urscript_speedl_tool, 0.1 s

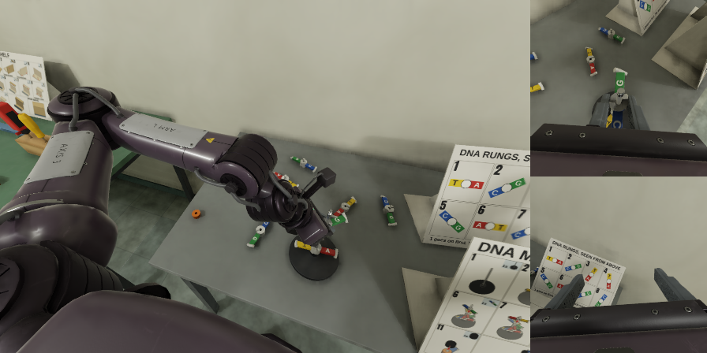R 798 163 36, 8 20 98, 90 -43 1, 110. L 137 437 256, 61 75 24, 36 0 -93, 27. Base. Head 26 47. Camera 620, 0 73 68, 100 0 0

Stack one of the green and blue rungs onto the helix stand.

speedl(in_tool([0.000, 0.000, 0.000, 0.00, 0.00, 0.00]), a=5) # right
rq_move(0) # right
speedl(in_tool([-0.017, 0.000, 0.019, 0.00, 0.00, 0.00]), a=5) # left
rq_move(255) # left
set_base([0.000, 0.000, 0.00])
set_head([0.00, 0.00])
